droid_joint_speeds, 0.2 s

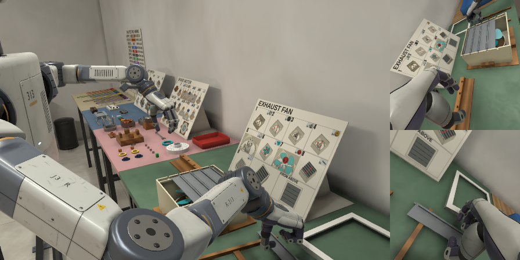R joints 57 32 -77 86 31 -57 56, 639 -114 830, 4 1 -100, 99 14 4, 21, tips 17 22 106, 17 72 108, 6 44 74, -10 40 66, -21 39 60. L joints 98 99 -104 114 105 -52 -32, 420 420 1000, 0 0 -100, -77 64 0, 42, tips 15 -19 124, 23 -76 125, 6 -75 125, -10 -40 66, -21 -39 59. Torso joints 731. Base. Camera 353 -762 1346, 14 95 -29, 98 -17 -8

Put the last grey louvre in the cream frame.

[-0.07, -0.09, -0.03, -0.17, -0.07, 0.08, -0.01, 0.79, 0.000, 0.000, 0.000, 0.000, 0.000, 0.000, 0.000, 0.000, 0.000, 0.000, 0.000, 0.000, 0.000, 0.000, 0.000, 0.00, 0.00, 0.00, 0.00, 0.00, 0.00, 0.00, 0.56, 0.000, 0.000, 0.000, 0.000, 0.000, 0.000, 0.000, 0.000, 0.000, 0.000, 0.000, 0.000, 0.000, 0.000, 0.000, 0.000, 0.000, 0.000, 0.00]
